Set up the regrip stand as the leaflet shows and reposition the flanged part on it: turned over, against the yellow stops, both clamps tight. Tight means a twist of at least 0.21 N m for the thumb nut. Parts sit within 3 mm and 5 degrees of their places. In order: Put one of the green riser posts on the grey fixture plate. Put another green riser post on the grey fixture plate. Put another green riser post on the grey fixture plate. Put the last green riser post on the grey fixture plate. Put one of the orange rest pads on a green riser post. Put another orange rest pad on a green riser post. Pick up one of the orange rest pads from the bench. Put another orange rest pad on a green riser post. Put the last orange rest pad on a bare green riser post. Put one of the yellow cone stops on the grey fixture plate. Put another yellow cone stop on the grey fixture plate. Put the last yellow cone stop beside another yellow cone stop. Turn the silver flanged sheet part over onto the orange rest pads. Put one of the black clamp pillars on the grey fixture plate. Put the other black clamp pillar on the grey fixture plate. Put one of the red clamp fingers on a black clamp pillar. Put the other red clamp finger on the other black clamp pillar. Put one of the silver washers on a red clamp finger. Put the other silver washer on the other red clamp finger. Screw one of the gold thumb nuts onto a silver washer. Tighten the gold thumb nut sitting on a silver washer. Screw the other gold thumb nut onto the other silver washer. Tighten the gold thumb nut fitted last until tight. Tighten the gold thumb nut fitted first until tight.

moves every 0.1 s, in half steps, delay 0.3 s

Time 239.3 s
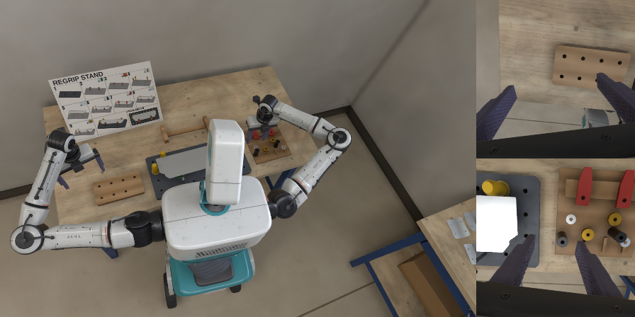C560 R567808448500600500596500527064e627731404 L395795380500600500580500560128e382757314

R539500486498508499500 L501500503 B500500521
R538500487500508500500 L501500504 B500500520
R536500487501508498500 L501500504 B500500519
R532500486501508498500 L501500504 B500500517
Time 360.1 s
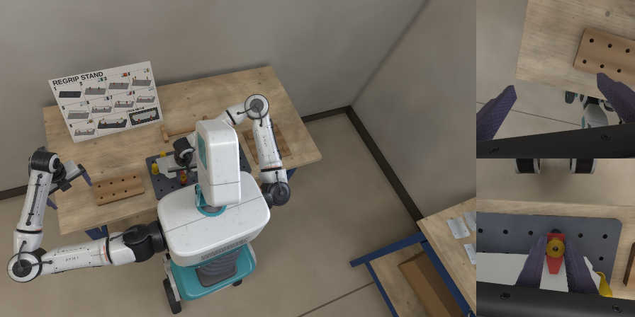C560 R488819398500600500402501480027e550722427 L389795363500600500571500570128e385760295

R499500502500574500500
R499500502502574501500
R500500500502566501500
R500500500500546500500
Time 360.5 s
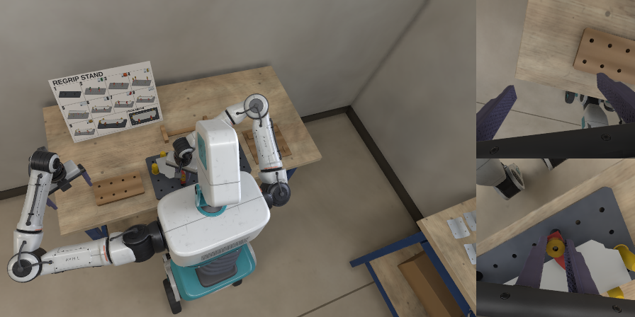C560 R488819398501600500406501535027e549718425 L389795363500600500571500570128e385760295

R498500499500526500500
R499500497500518500500
R500500500500518500500
R500500500500518500500
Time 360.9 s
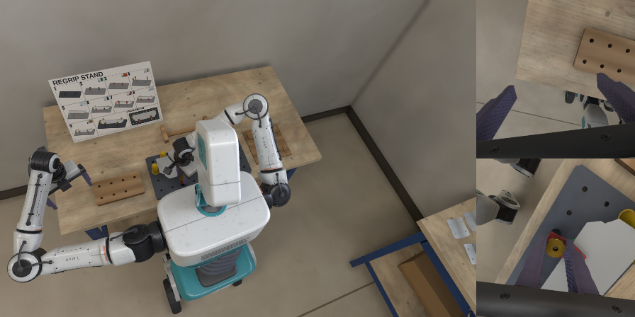C560 R487819398501600500432500574027e548715422 L389795363500600500571500570128e385760295

R500500500500518500500
R500500500500520500500
R500500500500520500500
R500500500500518500500
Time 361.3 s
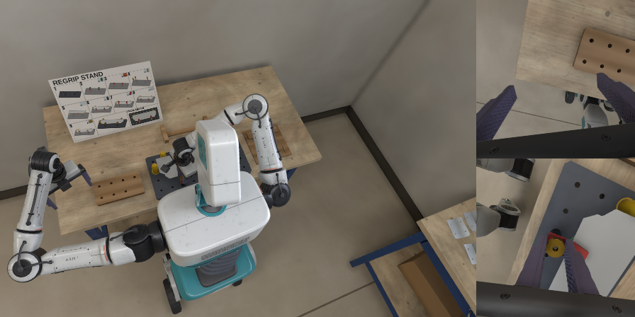C560 R487819398501600500443500582027e547714421 L389795363500600500571500570128e385760295

R500500500500518500500
R500500500500518500500
R500500500500516500500
hold
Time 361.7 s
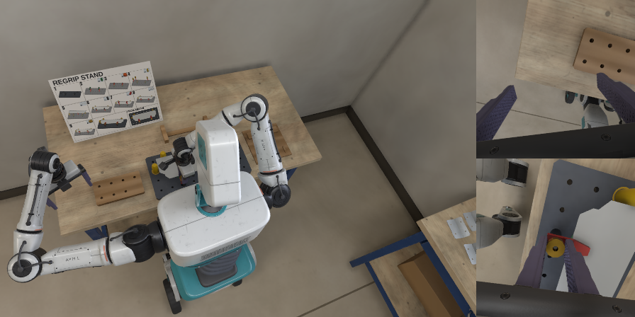C560 R487819398501600500456501590027e545707415 L389795363500600500571500570128e385760295

hold
R500500500500500500517
hold
hold
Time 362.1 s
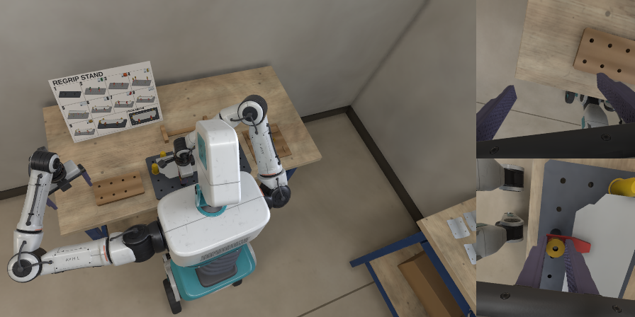C560 R487819398500600500465500594027e542701408 L389795363500600500571500570128e385760295

hold
hold
hold
hold
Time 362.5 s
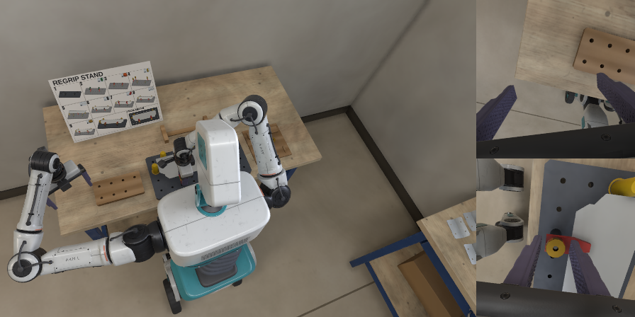C560 R487819398500600500465500594044e542701408 L389795363500600500571500570128e385760295

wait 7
R500500500500490500500
R500500500500466500500
R502500501500448500500
R502500501500440500500
R500500500500438500500
R500500500500438500500
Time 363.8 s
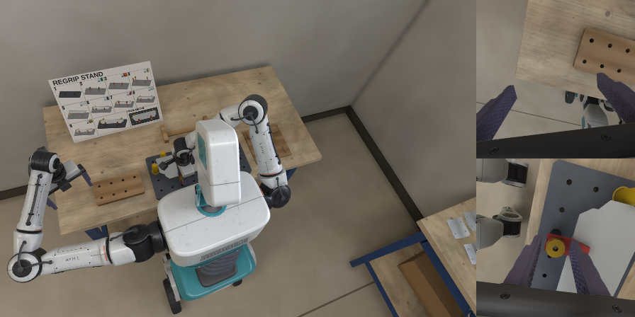C560 R487819398500600500450500587044e543702409 L389795363500600500571500570128e385760295

R500500500500440500500
R502500501500440500500
R500500500500438500500
R500500500500438500500
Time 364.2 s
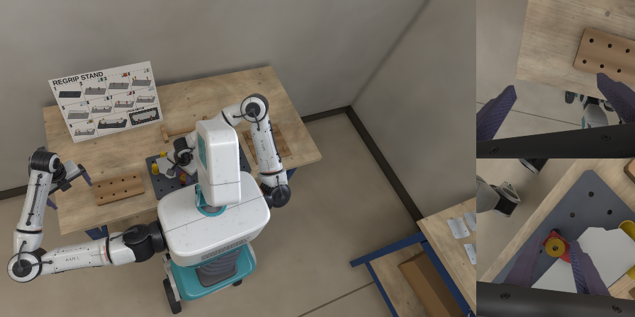C560 R488819398501600500417501555044e545706414 L389795363500600500571500570128e385760295

R499500502500440500500
R500502500500440500500
R500500500500440500500
R500500500500440500500
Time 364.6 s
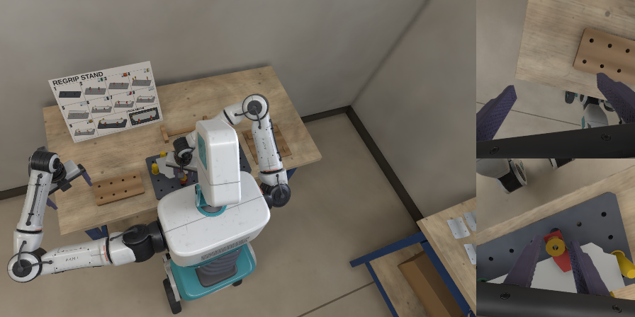C560 R488819398501600500401501511044e547710419 L389795363500600500571500570128e385760295

R500500500500440500500
R500500500500438500500
R500500500500438500500
R502500501500440500500
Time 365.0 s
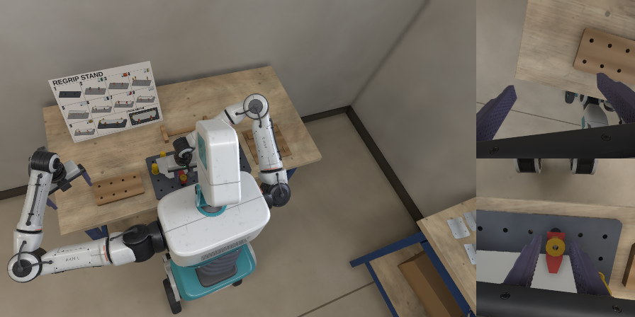C560 R487819398501600500406501466044e548715422 L389795363500600500571500570128e385760295

R501500498500440500500
R500500500500440500500
R500500500500438500500
R500500500500438500500
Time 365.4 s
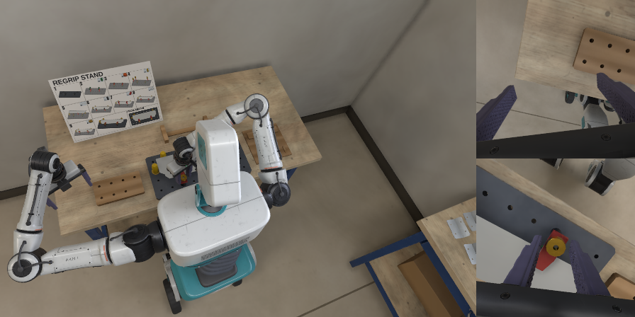C560 R487819398500600501431501428044e549719425 L389795363500600500571500570128e385760295

R500502500500440500500
R498502499500440500500
R498500499500438500500
R500500500500440500500
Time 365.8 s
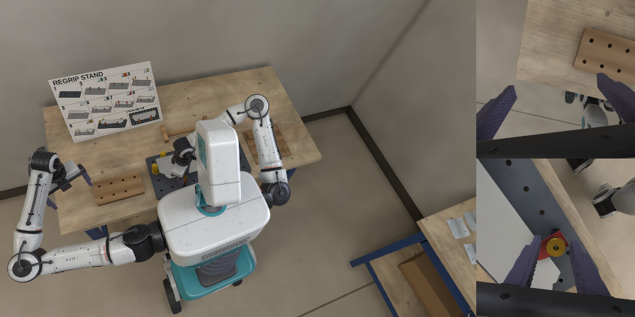C560 R487819398500600501466501406044e550722428 L389795363500600500571500570128e385760295

R502500501500440500500
R500500500500448500500
R500500500500472500500
hold
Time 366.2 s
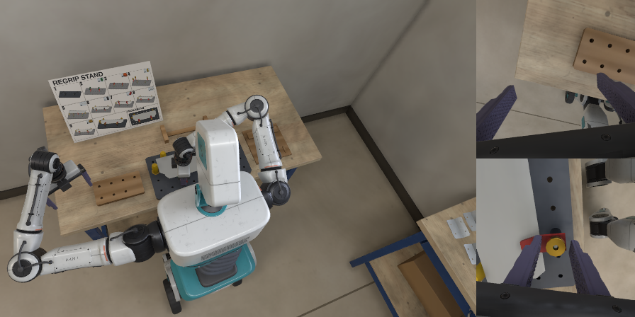C560 R487819398500600501517501401044e551726429 L389795363500600500571500570128e385760295

hold
hold
R498500499
hold
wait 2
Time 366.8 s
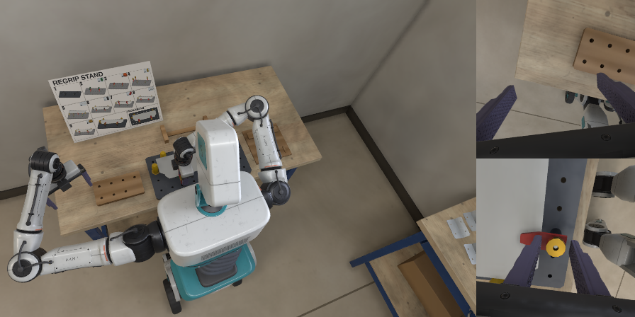C560 R487819398499600501535501406044e551728430 L389795363500600500571500570128e385760295

R500500500500500500495
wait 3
R500500500500500500495
hold
R500500500500500500495
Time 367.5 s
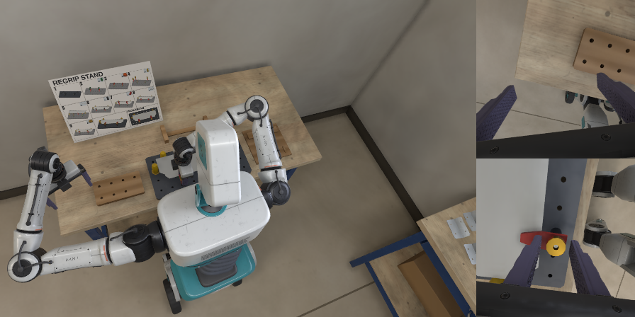C560 R487819398500600501534501406039e551728430 L389795363500600500571500570128e385760295

hold
R500500500500500500495
hold
R500500500500500500495
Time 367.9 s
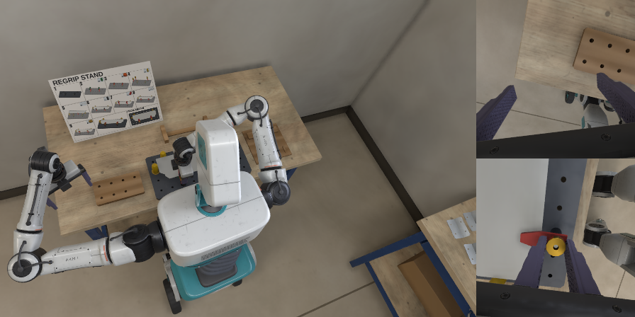C560 R487819398500600501534501406029e551728430 L389795363500600500571500570128e385760295

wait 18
R500500500500512500500
R500500500500542500500
R500500500500568500500
R500500500500578500500
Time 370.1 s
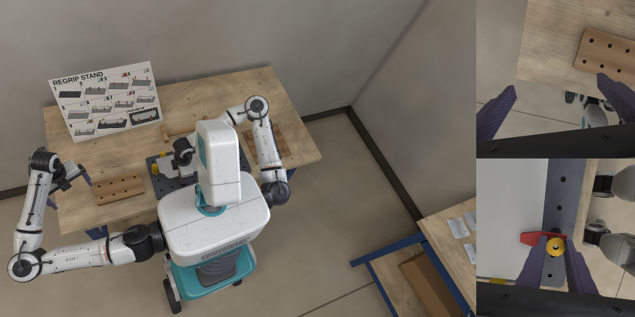C560 R487819398500600501534501406027e551728430 L389795363500600500571500570128e385760295

R502500501500580500500
R502500501500580500500
R502500501500578500500
R500500500500578500500
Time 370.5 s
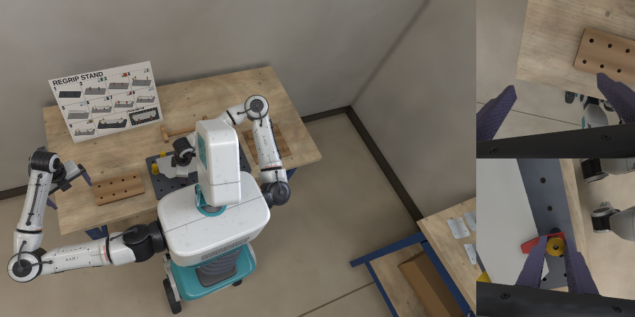C560 R487819398500600501492501400027e550726429 L389795363500600500571500570128e385760295

R500500500500578500500
R500500500500580500500
R500500500500580500500
R500500500500578500500
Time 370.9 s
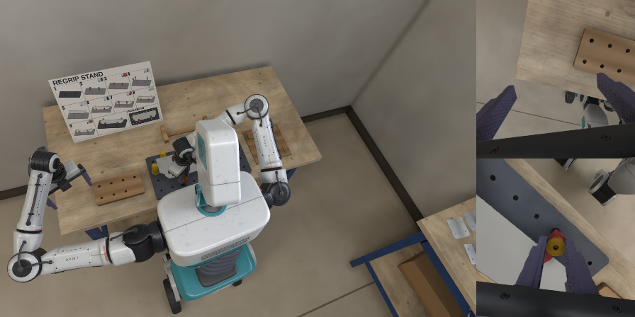C560 R487819399500600501437501422027e550722427 L389795363500600500571500570128e385760295

R500500500500578500500
R500500500500580500500
R500500500500580500500
R500500500500578500500
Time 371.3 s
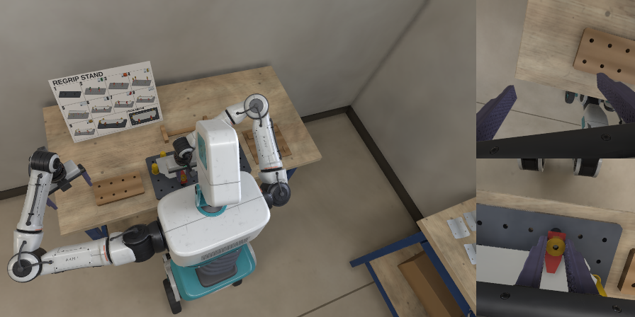C560 R487819399501600500404501472027e549718425 L389795363500600500571500570128e385760295

R500500500500578500500
R500500500500578500500
R500500500500574500500
R500500500500564500500
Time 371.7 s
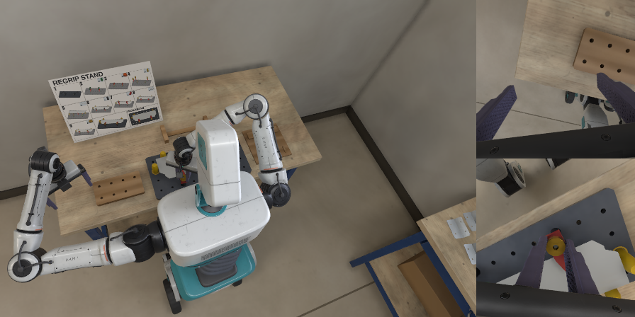C560 R488819399501600500405501531027e548714422 L389795363500600500571500570128e385760295

R500500500500554500500
R501500498500548500500
R501500498500548500500
R500500500500538500500
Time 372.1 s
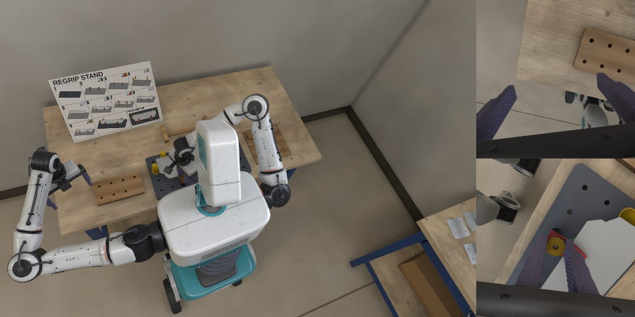C560 R488819398501600499435501576027e546710418 L389795363500600500571500570128e385760295

hold
R500500500502504501500
hold
hold
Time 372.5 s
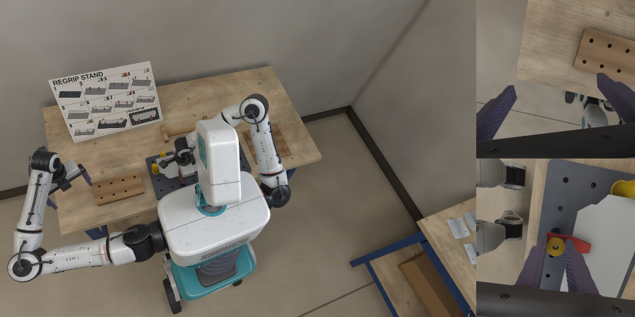C560 R488819398500600499464501593027e543703410 L389795363500600500571500570128e385760295

R500500500501500498500
hold
hold
R500500500500500500517
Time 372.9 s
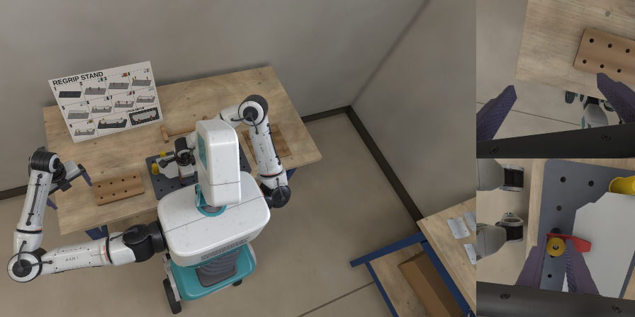C560 R488819398500600500465500594027e543701408 L389795363500600500571500570128e385760295

hold
hold
hold
hold
hold
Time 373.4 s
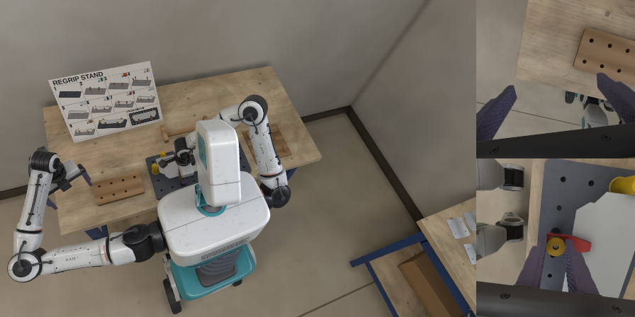C560 R488819398501600500466501594029e542701408 L389795363500600500571500570128e385760295

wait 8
R500500500500486500500
R500500500500462500500
R500500500500444500500
R500500500500438500500
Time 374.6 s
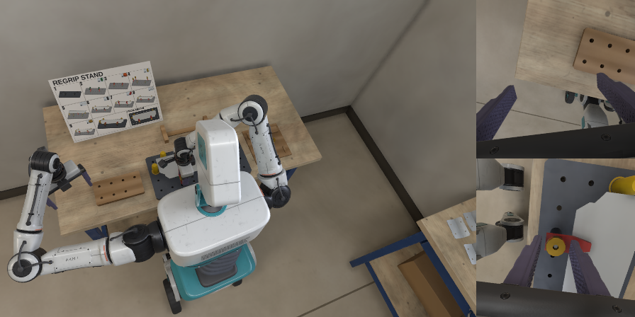C560 R488819398501600500464501593044e542701408 L389795363500600500571500570128e385760295

R498500499500440500500
R500500500500440500500
R500500500500438500500
R500500500500438500500
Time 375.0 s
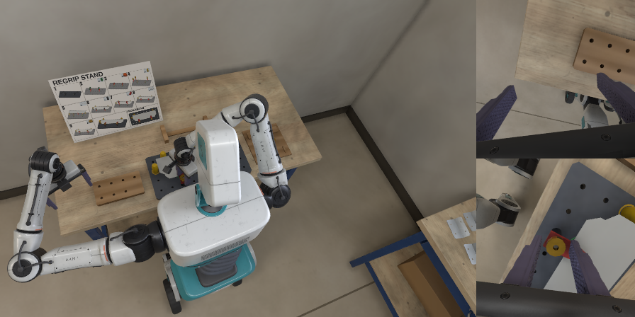C560 R488819398501600500430501571044e544704412 L389795363500600500571500570128e385760295

R498500499500440500500
R500500500500440500500
R500500500500440500500
R500502500500440500500
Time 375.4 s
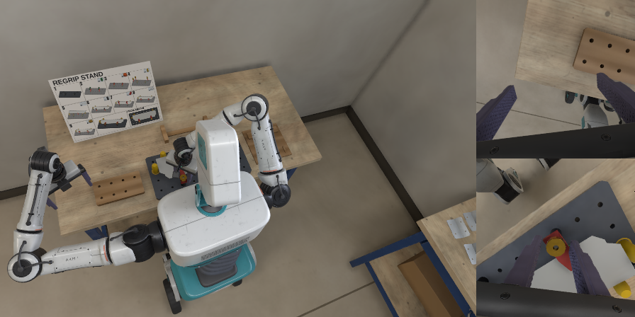C560 R488819398501600500405501532044e546708417 L389795363500600500571500570128e385760295

R500500500500440500500
R500500500500438500500
R500500500500438500500
R502500501500440500500
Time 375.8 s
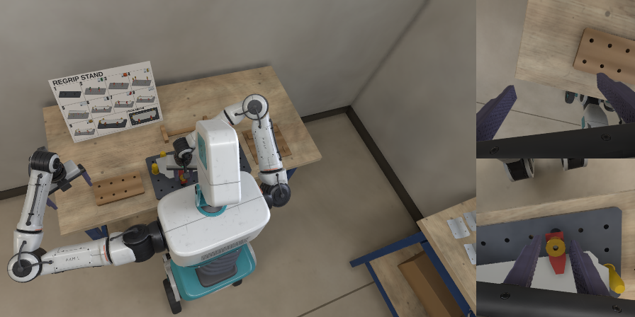C560 R488819398501600500401501487044e547712420 L389795363500600500571500570128e385760295

R501500498500440500500
R500500500501440498500
R500500500501440498500
R500500500500438500500
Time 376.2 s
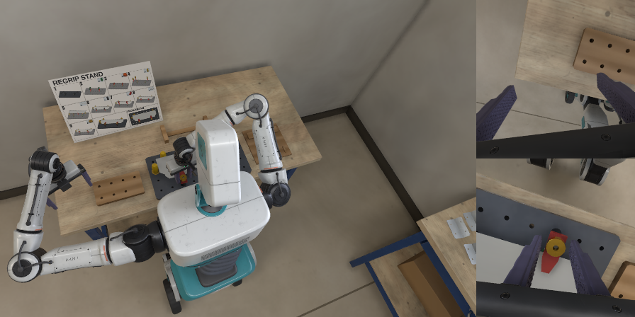C560 R488819398500600501417501444044e549717424 L389795363500600500571500570128e385760295

R500500500500438500500
R500500500500440500500
R500500500500440500500
R500502500500438500500
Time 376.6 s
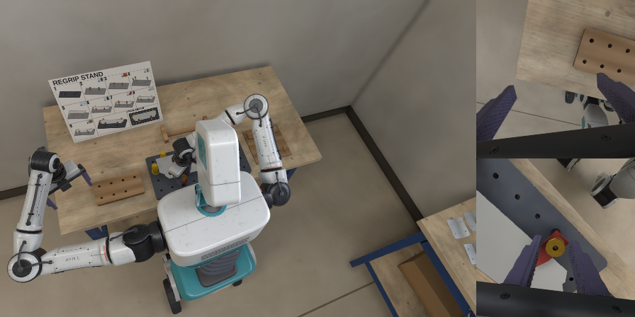C560 R487819398501600501452501412044e549720426 L389795363500600500571500570128e385760295

R500500500500438500500
R500500500498440499500
R500500500500440500500
R499500502500454500500
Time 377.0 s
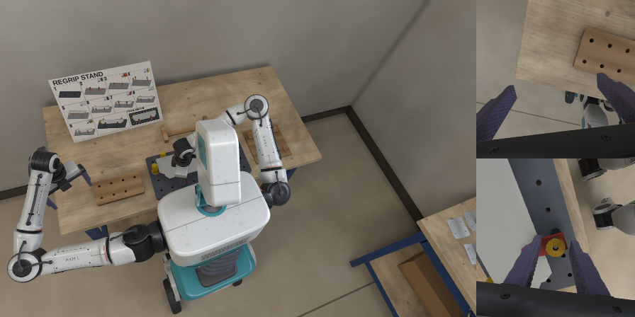C560 R487819398500600502496502400044e550724428 L389795363500600500571500570128e385760295

R500500500500478500500
R498500499500494500500
R498500499
hold
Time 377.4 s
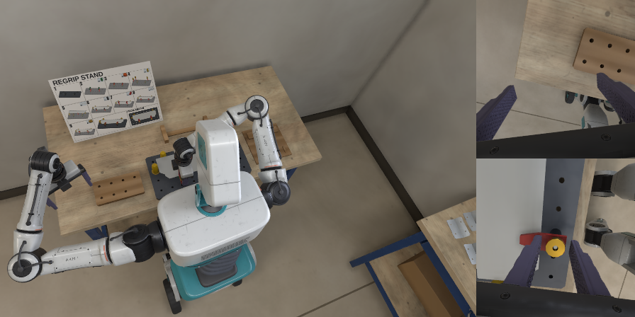C560 R487819398500600501534501406044e551727430 L389795363500600500571500570128e385760295

hold
hold
hold
R500500500500500500495
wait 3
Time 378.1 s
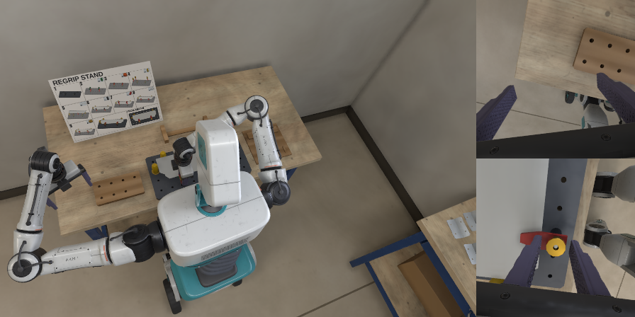C560 R487819398500600501535501406044e551727430 L389795363500600500571500570128e385760295

hold
R500500500500500500495
hold
R500500500500500500495
hold
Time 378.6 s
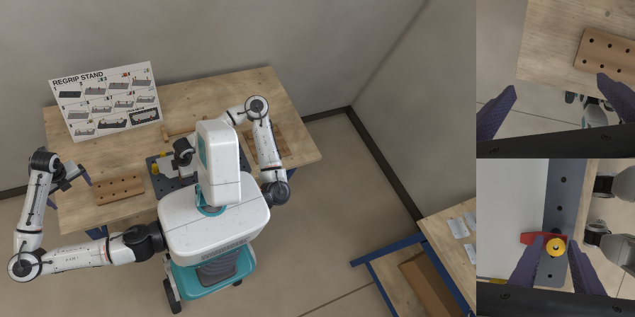C560 R487819398500600501535501406034e551727430 L389795363500600500571500570128e385760295

R500500500500500500495
hold
R499500502500500500495
hold
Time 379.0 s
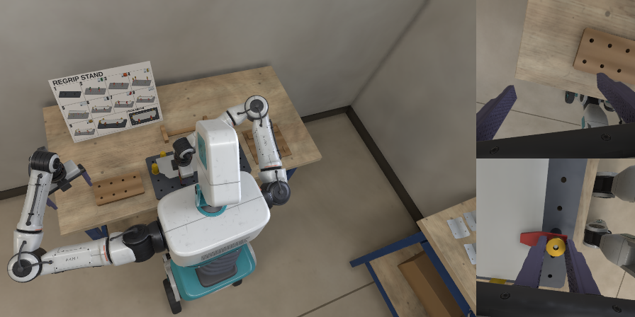C560 R487819398500600501535501406027e551727430 L389795363500600500571500570128e385760295

hold
hold
R500500500
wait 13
R500500500500518500500
R500500500500550500500
R500500500500572500500
R500500500500578500500
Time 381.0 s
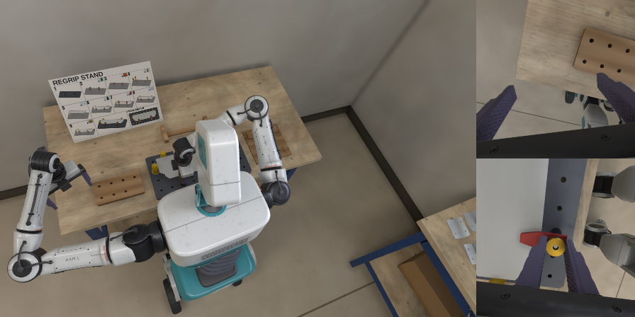C560 R487819398500600501533501406027e551727430 L389795363500600500571500570128e385760295

R500500500500580500500
R500500500500580500500
R500500500500578500500
R500500500500578500500
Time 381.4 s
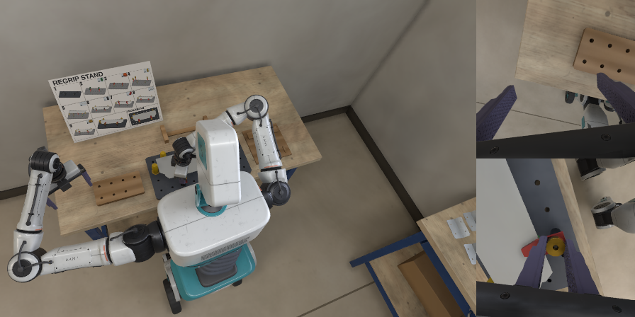C560 R487819398500600501481501402027e550725429 L389795363500600500571500570128e385760295

R500500500500580500500
R500500500500580500500
R500500500502578501500
R502500501502578501500
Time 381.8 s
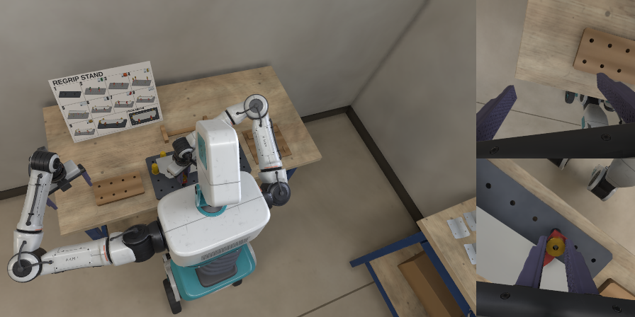C560 R487819398501600501429501430027e549722427 L389795363500600500571500570128e385760295

R502500501500580500500
R502500501500580500500
R500500500500500500500
R500500500500466500495
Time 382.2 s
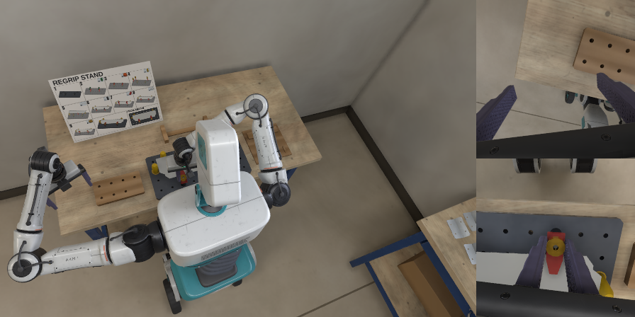C560 R488819399501600501402501481027e549718425 L389795363500600500571500570128e385760295

hold
R500500500500500500495
hold
R500500500500500500516
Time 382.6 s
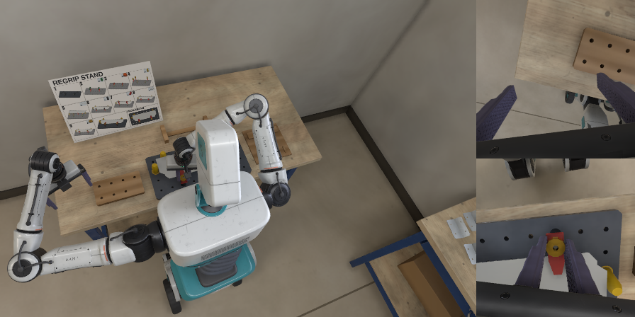C560 R488819398501600500401501488028e549717424 L389795363500600500571500570128e385760295

hold
hold
hold
hold
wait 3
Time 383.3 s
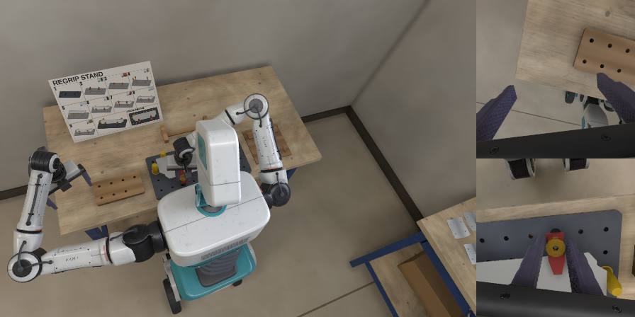C560 R488819398500600500401501488043e549717424 L389795363500600500571500570128e385760295

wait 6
R500500500500494500500
R500500500500472500500
R500500500500450500500
R500500500500440500500
R499500502500438500500
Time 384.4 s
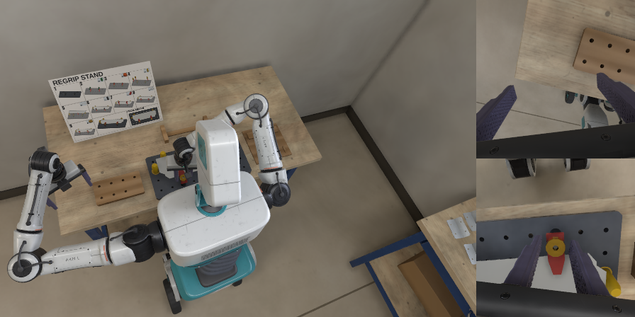C560 R488819398501600500401501483043e549717424 L389795363500600500571500570128e385760295

R500500500500440500500
R500500500500440500500
R500500500500438500500
R500500500500438500500
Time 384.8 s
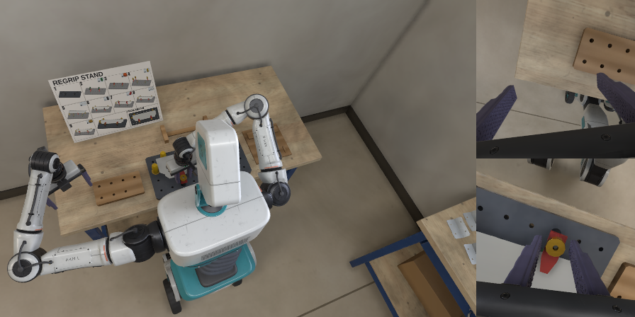C560 R487819398500600500418501442043e550721427 L389795363500600500571500570128e385760295

R500500500500446500500
R500500500500468500500
hold
hold
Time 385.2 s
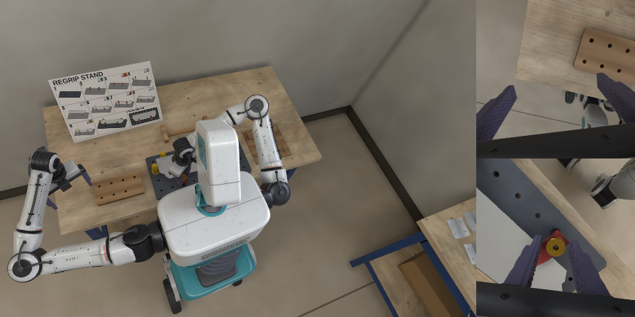C560 R487819398500600501453501412043e550724429 L389795363500600500571500570128e385760295

hold
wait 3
R500500500500500500495
hold
hold
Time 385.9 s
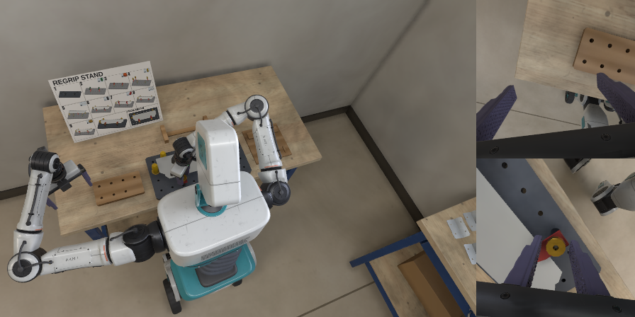C560 R487819398500600501461501408043e551726429 L389795363500600500571500570128e385760295

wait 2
R500500500500500500495
hold
R500500500500500500495
hold
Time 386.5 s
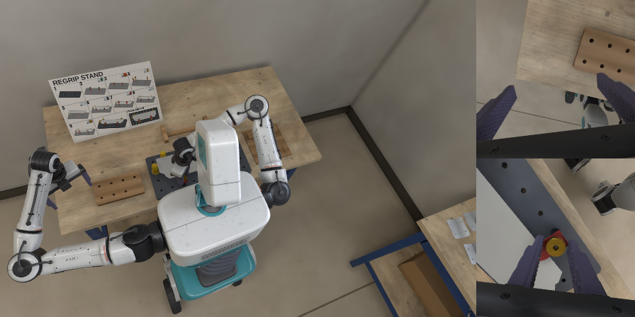C560 R487819398500600501461501408033e551726429 L389795363500600500571500570128e385760295

R500500500500500500495
hold
hold
R500500500500500500505
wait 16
R500500500500502500500
R500500500500510500500
R500500500500518500500
R500500500500520500500
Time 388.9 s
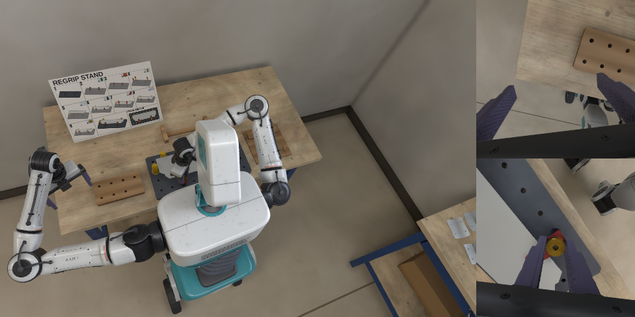C560 R487819398500600501461501408029e551726429 L389795363500600500571500570128e385760295

R500500500500522500500
R500500500500522500505
R500500500500520500500
R500500500500520500505
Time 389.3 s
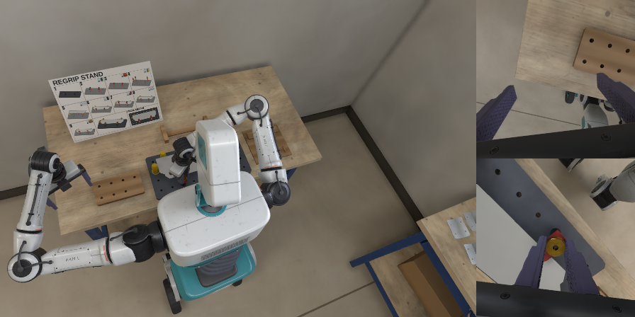C560 R487819398500600501449501414028e550725429 L389795363500600500571500570128e385760295

R500500500500522500500
R500500500500522500500
R500500500500496500500
hold
